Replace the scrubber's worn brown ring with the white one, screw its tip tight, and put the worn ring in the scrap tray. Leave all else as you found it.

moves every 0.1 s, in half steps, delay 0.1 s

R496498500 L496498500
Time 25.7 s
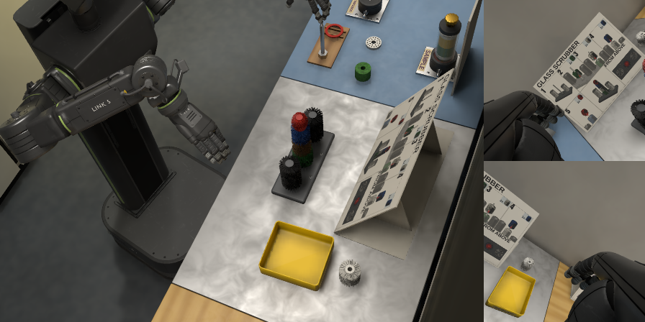C557 R445781440500600500580500439080t513490603i518589604m503590605r489590602l476588586e355758439 L503798545500600500421500561081t513510603i518411604m503410605r489410602l476412586e461783625

B504500503
B513499510
R501500498 L501500498 B525498520
B536498529
B544498535
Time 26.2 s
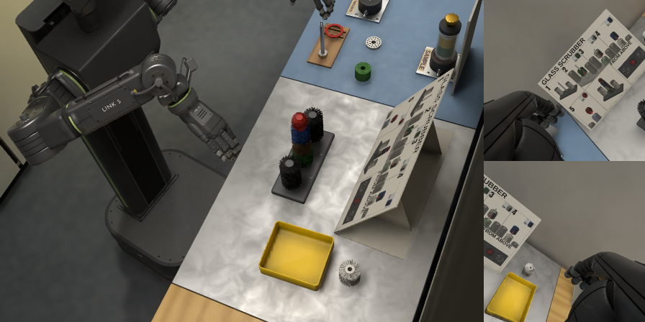C557 R453780440501600500582500443080t513490603i518589604m503590605r489590602l476588586e362758435 L508798547500600499418501558081t513510603i518411604m503410605r489410602l476412586e463783624

B548497539
B549497539
B545497536
B538498531
B528499523
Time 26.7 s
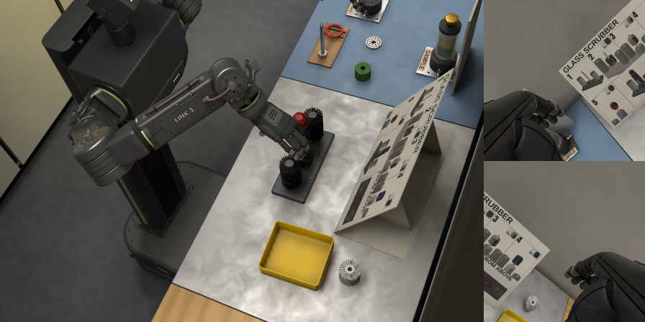C557 R488781438500600501589500454080t513490603i518589604m503590605r489590602l476588586e396758422 L527799551500600500411500546081t513510603i518411604m503410605r489410602l476412586e471783623

B516499513
hold
hold
hold
hold
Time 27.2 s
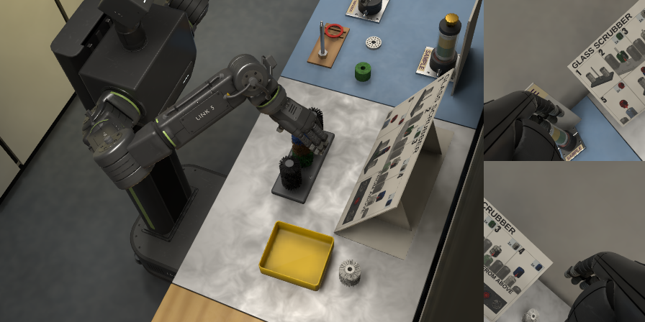C557 R495780439500600500590500457080t513490603i518589604m503590605r489590602l476588586e407758419 L530798554500600500410500543081t513510603i518411604m503410605r489410602l476412586e473784623

hold
hold
hold
hold
hold
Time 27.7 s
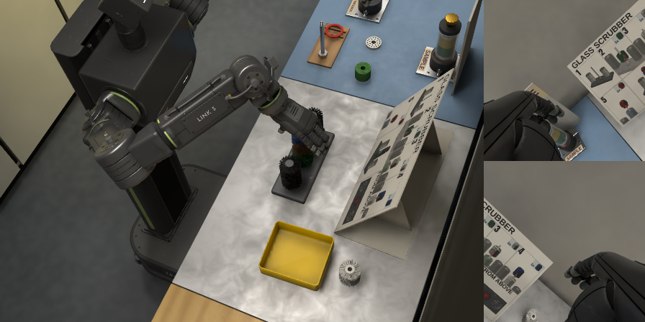C557 R496781439500600500590500457080t513490603i518589604m503590605r489590602l476588586e407758419 L531799553500600500410500543081t513510603i518411604m503410605r489410602l476412586e473783623

hold
hold
hold
Lr500501500
Li501500500m501500500r500517501l501507503
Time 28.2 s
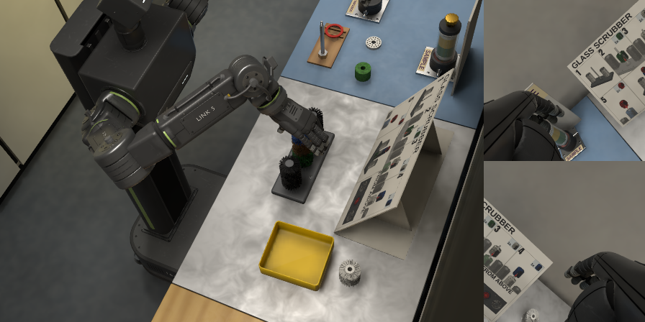C557 R496781439500600500590500457080t513490603i518589604m503590605r489590602l476588586e407758419 L531798553500600500410500543081t513510603i518411604m503410605r489410602l476412586e473783623

Li502500500r501544490l503531505
Lm502500500r502554464l506551489
Lr502538456l505547465
Ll504524460
Ll501504474
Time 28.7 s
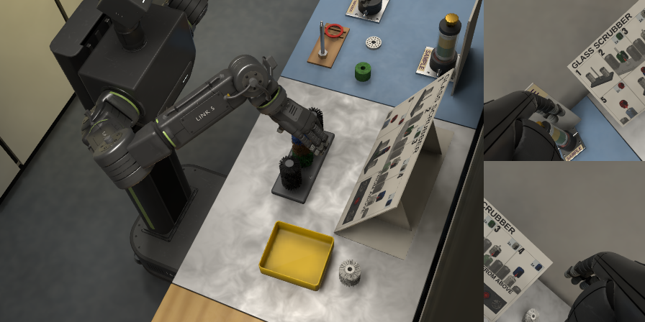C557 R495781439500600500590500457080t513490603i518589604m503590605r489590602l476588586e407758419 L531798553500600500410500543081t513510603i520411604m505410605r491467565l483467567e473783623

Ll500500493
Lr500499496l500500498
L493500495500504500500r500500498
L490502487500510500500r500500498l500500499
L485506479500518500500r500500499l500500499e499490497
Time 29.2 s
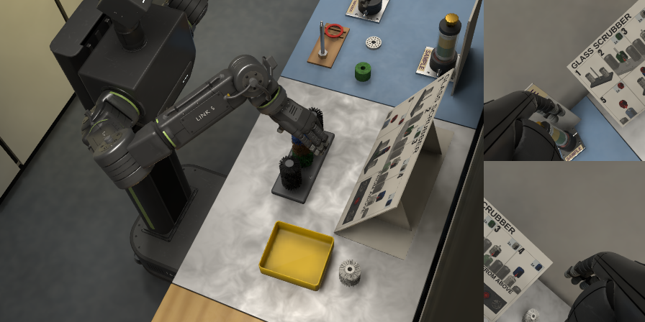C557 R495781439500600500590500457080t513490603i518589604m503590605r489590602l476588586e407758419 L531798553500600500410500544081t513511603i520411604m505410605r492466556l482467551e473783623

L483508469500526500500
L478510460500534500500
L474512454500540500500
L472514449500542500500
L470516448498544499500
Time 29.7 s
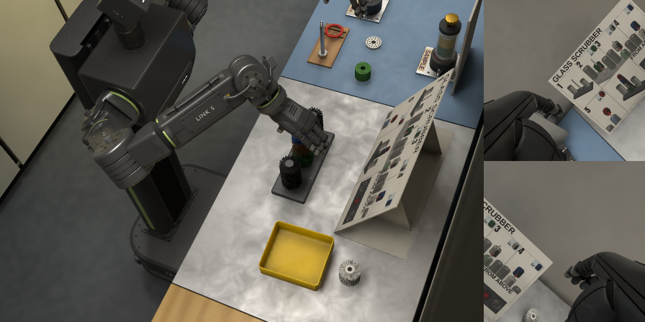C557 R495781439500600500590500457080t513490603i518589604m503590605r489590602l476588586e407758419 L527801546500600500421500562081t513511603i520411604m505410605r492466556l482468550e473782622

L471516446498544499500
L471516446498546499500
L471516446500546500500
L471516446500546500500e516486477
L471516446500546500500e519488475
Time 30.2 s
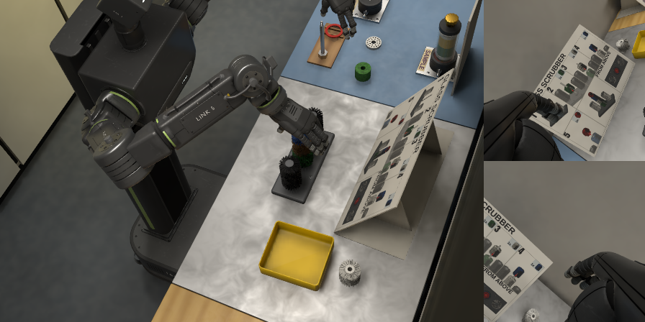C557 R495781439500600500590500457080t513490603i518589604m503590605r489590602l476588586e407758419 L522804536500600500444500583081t513511603i520411604m505410605r492466556l482468550e476782619

L471514446498546499500e520490474
L470514448497546501500e523494471
L470516448499546502500
L470516448499546502500
L471518446500546500500
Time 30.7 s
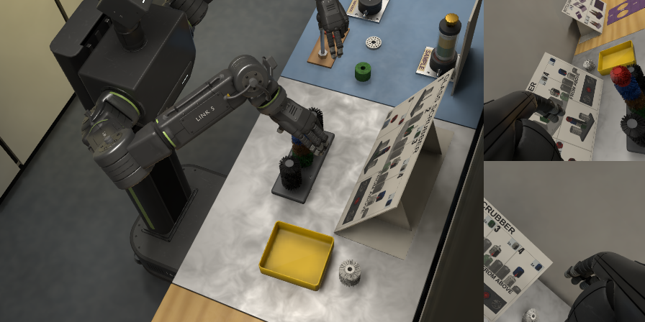C557 R495781439500600500590500457080t513490603i518589604m503590605r489590602l476588586e407758419 L516808525500600500473500596081t513511603i520411604m505410605r492466556l482468550e480780614

L470518448498546499500
L470518448498546499500
L470516448498544499500
L472518449500544500500
L472518449500546500500e529494447
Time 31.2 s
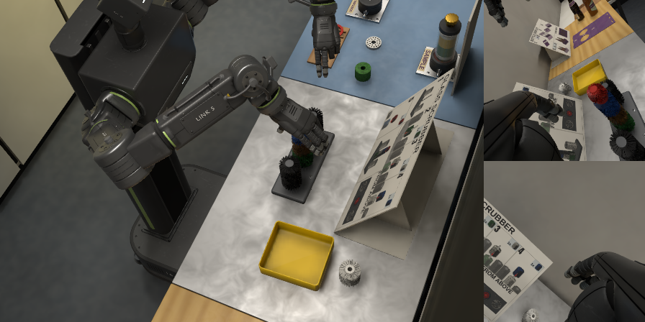C557 R495781439500600500590500457080t513490603i518589604m503590605r489590602l476588586e407758419 L510811515500600500505500600081t513511603i520411604m505410605r492466556l482468550e485780606

L472518447500546500500
L471516446500546500500
L471514446500546500500
L470516448500546500500
L470518448497546501500
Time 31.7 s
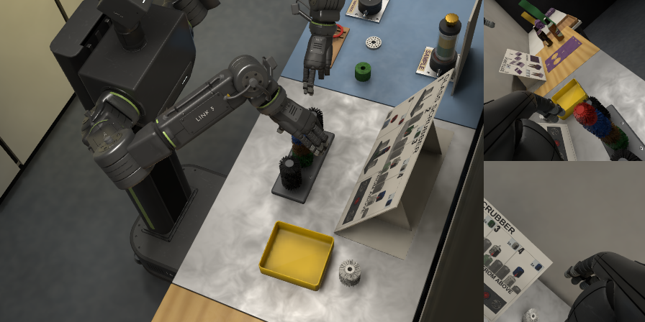C557 R495781439500600500590500457080t513490603i518589604m503590605r489590602l476588586e407758419 L505815504500600500536499593081t513511603i520411604m505410605r492466556l482468550e491779595

L471520451497544501500
L471522451500544500500
L469526450500546500500e521510431
L466528451500544500500
L469528456500542500500
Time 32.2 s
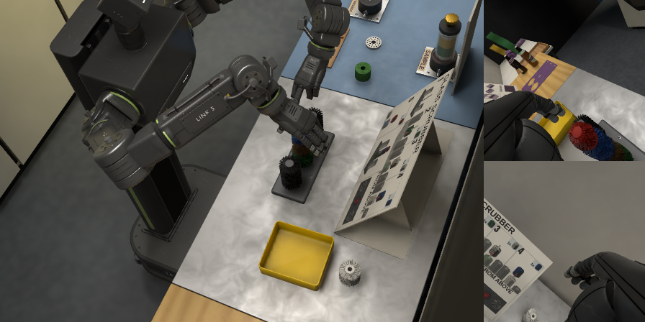C557 R495781439500600500590500457080t513490603i518589604m503590605r489590602l476588586e407758419 L499819494500600500563500577081t513511603i520411604m505410605r492466556l482468550e496782583

L474526463500536500500
L481520473500528500500
L485516479498520499500
L490508487498512499500
hold
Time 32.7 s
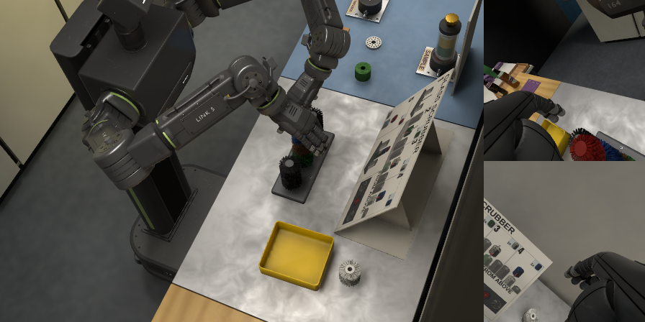C557 R495781438500600500590500457080t513490603i518589604m503590605r489590602l476588586e407758419 L495824487500600500578500562081t513511603i520411604m505410605r492466556l482468550e498784572

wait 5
L497498503
hold
hold
hold
L497504501t500497501i500505501m500503500
L497510501t500492501i500508501m500508500
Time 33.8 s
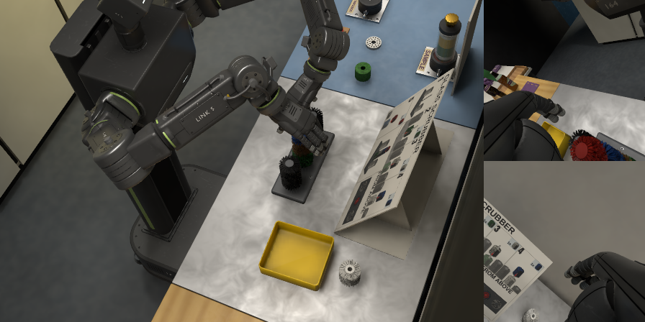C557 R495781438500600500590500457080t513490603i518589604m503590605r489590602l476588586e407758419 L495824487500600500579500561081t513511603i520411604m505410605r492466556l482468550e498784571

L496516498t500489501m500511500
L496522498t500494500i500505500m500505500
L496530500t500496500i500504500m500505500
L496536500t500491501i500506501m500505500r500500499e503512497
L497536503t500498500i500502500m500502500r500499500
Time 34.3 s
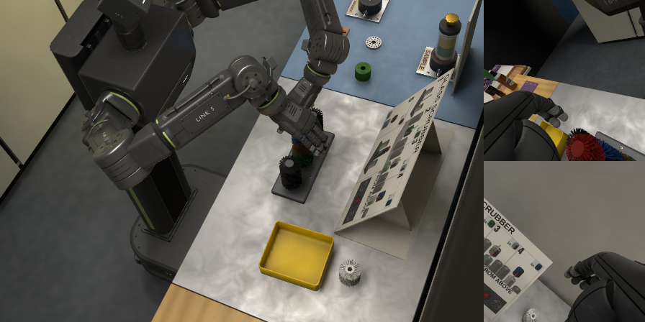C557 R495781438500600500590500457080t513490603i518589604m503590605r489590602l476588586e407758419 L494828487500600500579500561068t513501604i520421605m505420605r492466556l482468550e498786571

L497530501r500499500
L497524503m500499500r500500501
L497518501
L497512501r500501500
hold
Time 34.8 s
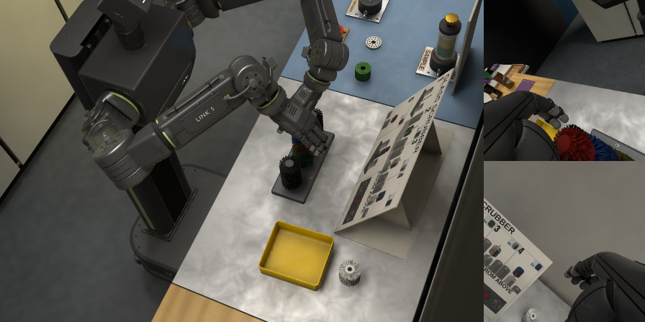C557 R495781438500600500590500457080t513490603i518589604m503590605r489590602l476588586e407758419 L494834487500600500579500561064t513499604i520423605m505422605r492466556l482468550e499788571

hold
hold
hold
Lt500494500i500505500m500505500
hold
Li500505500m500505500
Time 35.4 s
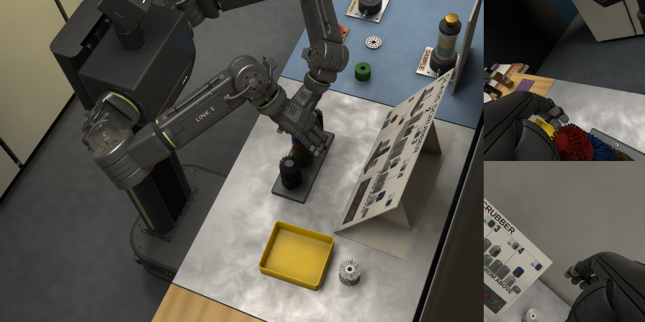C557 R495781438500600500590500457080t513490603i518589604m503590605r489590602l476588586e407758419 L494835487500600500579500561059t513496604i520425605m505425605r492467556l482468550e499789571

Lt500495500i500505500m500505500
Lt500495500i500505500m500505500
Li500505500m500505500
Lt500496500i500505500m500505500
Lt500496500i500505500m500505500
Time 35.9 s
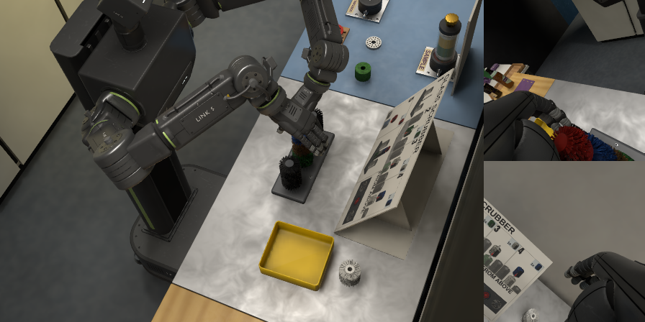C557 R495781438500600500590500457080t513490603i518589604m503590605r489590602l476588586e407758419 L494835487500600500579500561045t513489604i520433605m505432605r492467556l482468550e499789571

Lt500496500i500505500m500505500
Lt500496500i500505500m500505500
Lt500501500i501500500m500502500
Lt500489498i500505499m500505498r500500499l500500499
Lt501476494i499511497m500511496r500500498l501500498
Lt503467489i498516496m499515494r500500497
L497498501l501499498
